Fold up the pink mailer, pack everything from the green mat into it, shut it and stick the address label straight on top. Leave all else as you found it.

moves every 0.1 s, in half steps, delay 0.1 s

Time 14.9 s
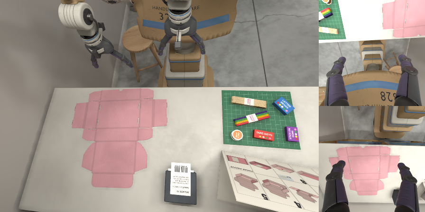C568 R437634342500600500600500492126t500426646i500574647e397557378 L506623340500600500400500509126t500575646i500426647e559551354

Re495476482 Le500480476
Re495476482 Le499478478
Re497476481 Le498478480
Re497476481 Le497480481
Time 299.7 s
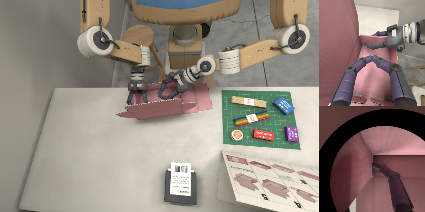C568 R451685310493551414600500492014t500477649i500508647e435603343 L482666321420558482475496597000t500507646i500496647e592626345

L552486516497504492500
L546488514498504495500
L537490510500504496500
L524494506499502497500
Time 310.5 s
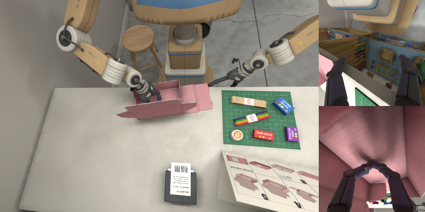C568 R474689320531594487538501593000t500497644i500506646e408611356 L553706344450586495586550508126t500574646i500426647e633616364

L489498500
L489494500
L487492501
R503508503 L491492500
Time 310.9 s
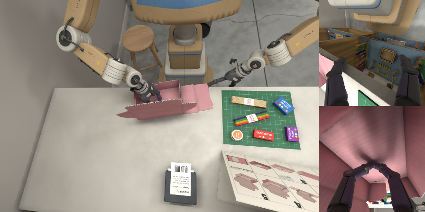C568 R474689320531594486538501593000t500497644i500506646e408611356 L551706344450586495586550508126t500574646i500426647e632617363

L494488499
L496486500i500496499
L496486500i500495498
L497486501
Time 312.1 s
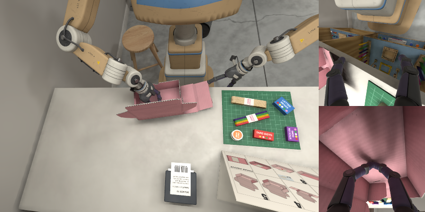C568 R474689320531594486538501593000t500497644i500506645e408611356 L550700343450586495586551508126t500574646i500424646e633614362

L497486501i500499499
L496486498i500500499
L496486498
L496488498
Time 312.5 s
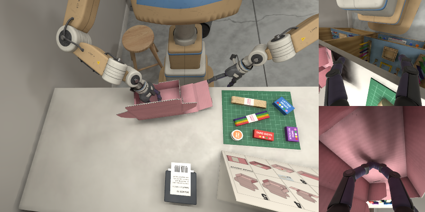C568 R474689320531594486538501593000t500497644i500506645e408611356 L549697343450586495586550508126t500574646i500425646e633613361

L497488501i500499500
L496486500
L496486500
L496488500
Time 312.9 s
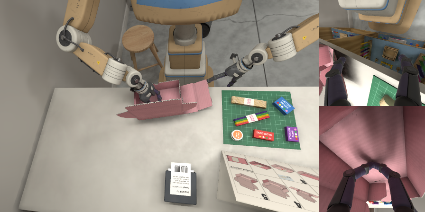C568 R474689320531594486538501593000t500497644i500506645e408611356 L549695343450586495586550508126t500574646i500426646e633613361

L496488500
L496486500
L496484500
L496486500
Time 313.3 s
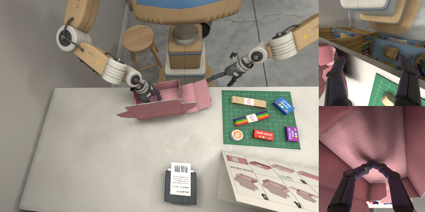C568 R474689320531594486538501593000t500497644i500506645e408611356 L548693342450586495586550508126t500574646i500426647e633612360

hold
L497494501
Li500497499
hold
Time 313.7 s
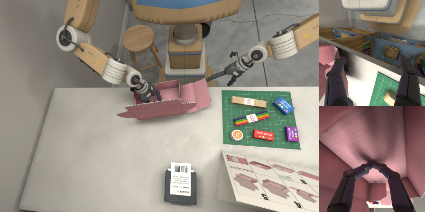C568 R474689320531594486538501593000t500497644i500506645e408611356 L548691342450587495586550508126t500574646i500426647e633611359

hold
L496492500
L492482499501500498500
L485470494500500496500i500499500
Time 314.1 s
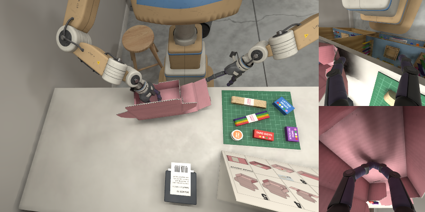C568 R474689320531594486538501593000t500497644i500506645e408611356 L547691342450587495586550508126t500574646i500425646e633611359

L482464492501500494500
L476460490501500494500
L473462486501500494500
L468464484501500494500
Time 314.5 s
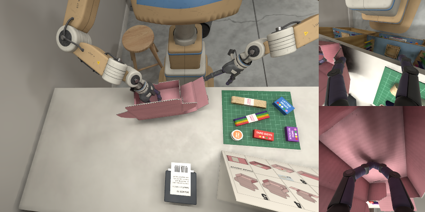C568 R474689320531594486538501593000t500497644i500506645e408611356 L544685341453588495588547508126t500574646i500426647e630610354

L465468485501500494500
L465470485501500492500i500498499
L468470484501500492500
L468472484501500492500
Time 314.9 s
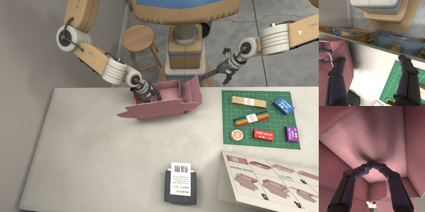C568 R474689320531594486538501593000t500497644i500506645e408611356 L538678337457590495590544508126t500574646i500427647e621608345

L465474485501500492500i500497498
L466480487501500492500
L470484489
L481490494
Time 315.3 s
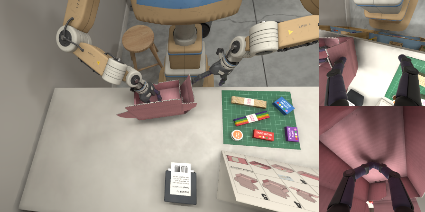C568 R474689320531594486538501593000t500497644i500506645e408611356 L531674334462592496592539509126t500574646i500427647e611605338

L490494498i500497499
hold
Li500497499
hold
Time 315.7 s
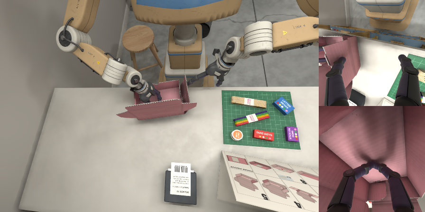C568 R474689320531594486538501593000t500497644i500506645e408611356 L528673333462593496592538509126t500574646i500426646e608604336

hold
hold
L502498501
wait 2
L499498502t500499500i500499500
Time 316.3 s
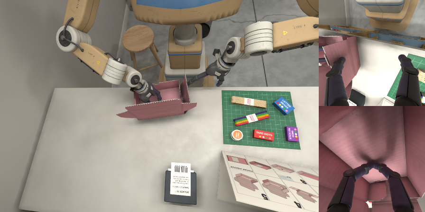C568 R474689320531594486538501593000t500497644i500506645e408611356 L528673333462593496592538509126t500574646i500425646e608604336

L493496501t500487500i500511500
L482492501i500512500
L468486499497500501500t500489500i500511500e470490485
L458482497495500502500t500493500i500511500
L451482496495500502500t500495500i500511500
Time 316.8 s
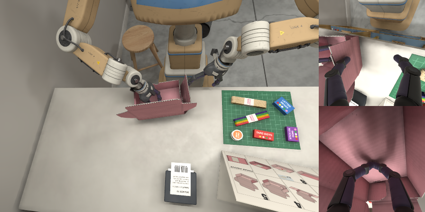C568 R474689320531594486538501593000t500497644i500506645e408611356 L525672333462592496592538509106t500561646i500439647e605603334

L454484495497500503500t500495500i500510500
L460486496497500503500t500495500i500510500
L470488498t500493500i500511500
L485492500t500492500i500511500
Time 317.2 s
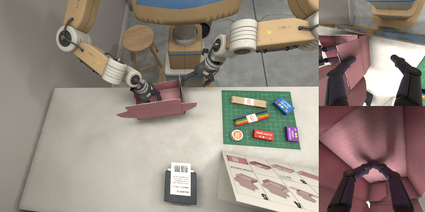C568 R474689320531594486538501593000t500497644i500506645e408611356 L516669331461592493591540507084t500554646i500454647e596602332

L496496500499500502500t500491500i500512500
Lt500492500i500506500
Lt500492500i500506500
Lt500491500
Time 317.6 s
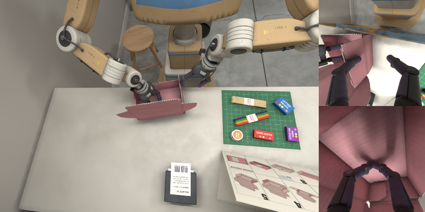C568 R474689320531594486538501593000t500497644i500506645e408611356 L514668331460591493591541507060t500544646i500467647e595602331

Lt500489500
Lt500493499i500513497
Lt500483496i500527491
L499498502t500498500i500498500
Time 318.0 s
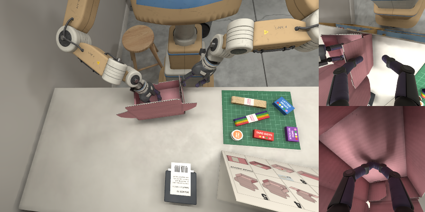C568 R474689320531594486538501593000t500497644i500506645e408611356 L514668331460591493591541507043t500532646i500473647e595602331

L491494500498500499500i500487503e490488493
L485490500i500479505
L480488500496500500500i500486502e476480490
L476490500494500499500i500490501
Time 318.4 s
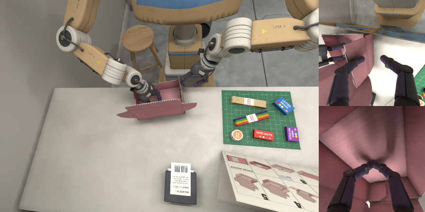C568 R474689320531594486538501593000t500497644i500506645e408611356 L512667331460591492591541507041t500529646i500472647e593600330

L471496501493500497500i500494500
L470500500493500495500i500497500e452486494
L470504498492500492500
L472506499492498492500i500497500e448480495
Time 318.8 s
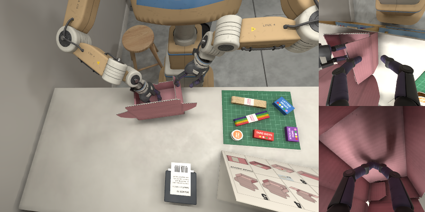C568 R474689320531594486538501593000t500497644i500506645e408612356 L507667330462592488592539505046t500530646i500468647e586598329

L476510500493498491500i500497500
L478512499493498491500e452486499
L483514499493498491500
L487516501493498491500i500496501
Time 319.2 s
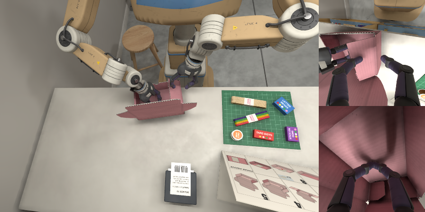C568 R474689320531594486538501593000t500497644i500506645e408611356 L502669330468593483594533504044t500530646i500470646e575594328

R503508503500500500500 L490516502493498491500e461496505
L492514503493498491500i500497502
L492510503494500493500e468486503
L495508502i500498501
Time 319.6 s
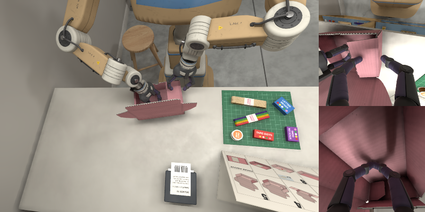C568 R474689320532594486538501593000t500497644i500506645e408611356 L499672330474594479596528504045t500530646i500469646e567593329

L499502502499500497500i500499501
hold
hold
L502500501i500500499
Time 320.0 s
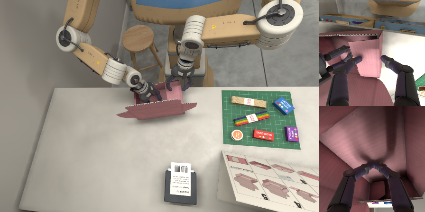C568 R474689320532594486538501593000t500497644i500506645e408611356 L498673330476594477597526504045t500530646i500469647e564592330

L502502501i500501500
L500506500497500497500i500501500
L499510502495498496500i500501500
L501512503494498493500i500501500
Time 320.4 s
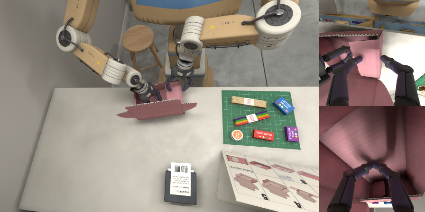C568 R474689320532594486538501593000t500497644i500506645e408611356 L498674330477594476597524504044t500530646i500469647e563592330

L501514503492498492500i500501500
L503516503493498491500i500502500
L505516502493498491500
L505516502494498493500i500502500
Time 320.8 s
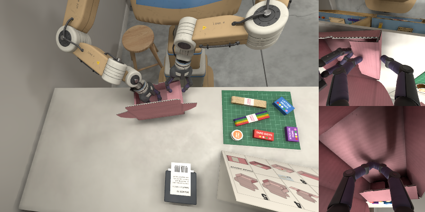C568 R474689320532594486538501593000t500497644i500506645e408611356 L498677330482594472598520504045t500530646i500469647e558593332

L505514502495498496500i500503500
hold
hold
Li500503500
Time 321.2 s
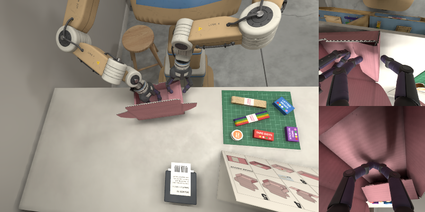C568 R474689320532594486538501593000t500497644i500506645e408611356 L499680330485594469598517505044t500530646i500470647e556595333

hold
hold
L504502502499500497500t500496500i500502500
L505504502t500497500
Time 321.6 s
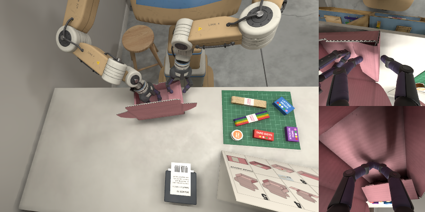C568 R474689320532594486538501593000t500497644i500506645e408611356 L499680330485594469598517505043t500530646i500470647e556595333

L507506503496500498500t500494499i500509498e490494502
L507506503495500498500
L509506504493500497500e482492505
L508508506495500498500t500499499
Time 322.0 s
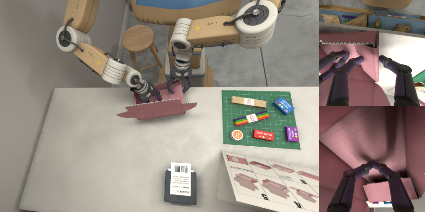C568 R474689320532594486538501593000t500497644i500506645e408612356 L500681330486593466599516504035t500525645i500473646e554594333

L507512505495498496500
L507512505495498496500
L505510502495500496500
L502498501500500500500t500497500i500507499
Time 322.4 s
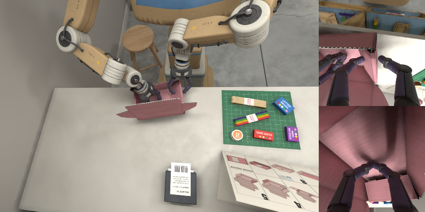C568 R474689320532594486538501593000t500497644i500506645e408612356 L500683330489592462599514505032t500524645i500475645e551594335

hold
Li500506499
L504498502t500498500i500507499
hold
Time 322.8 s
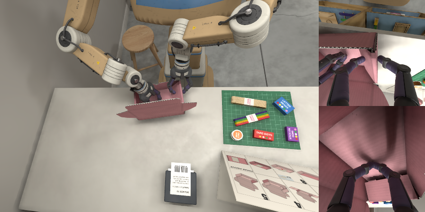C568 R474689320532594486538501593000t500497644i500506645e408612356 L500683330488592463599514505029t500521645i500476646e551594335

Lt500498500i500508499
hold
L504500502t500497499i500508498
L505502502i500509498
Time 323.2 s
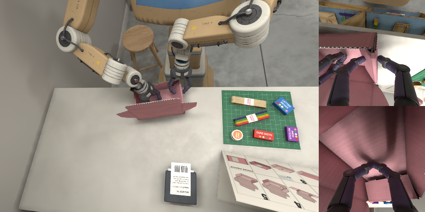C568 R474689320532594486538501593000t500497644i500506645e408612356 L500683330488592463599514505027t500521645i500477646e551594335

L505504502
L505504504498500499500
L505502504t500497500i500509498
L507502505t500496500i500510497
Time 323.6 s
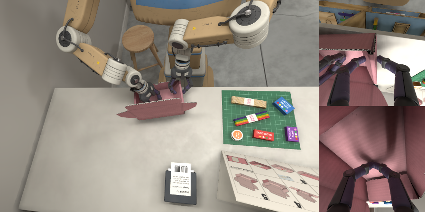C568 R474689320532594486538501593000t500497644i500506645e408612356 L501684330489592462599514505023t500519644i500479646e551595335

L507502505t500496499i500511496
L507504505t500495499i500514496
L505504504498500499500t500495499i500514496
L504504506
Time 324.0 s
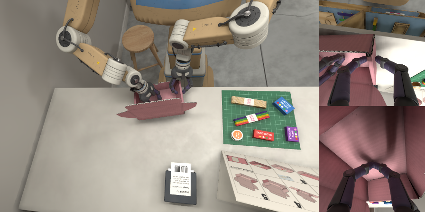C568 R474689320532594486538501593000t500497644i500506645e408612356 L501685331489592462599514505016t500515644i500483645e551596335

Lt500496499i500512496
hold
hold
Lt500495499i500515495
Lt500491497i500520492
Lt500490496i500522491
Lt500489495i500524490
Lt500488495i500524489
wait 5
